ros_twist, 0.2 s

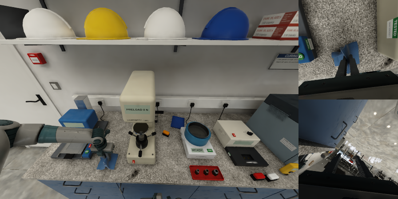R 257 88 800, 0 96 -27, -87 -13 -48, 60. L 482 306 911, 0 0 -100, 0 -100 0, 12. Camera 143 4 1658, 83 2 -56, 3 -100 0

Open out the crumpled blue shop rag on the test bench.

right_twist: {linear: {x: 0.000, y: 0.000, z: 0.000}, angular: {x: 0.00, y: 0.00, z: 0.00}}
right_gripper: {position: 0.060}
left_twist: {linear: {x: -0.020, y: -0.009, z: 0.097}, angular: {x: 0.00, y: 0.00, z: 0.00}}
left_gripper: {position: 0.009}
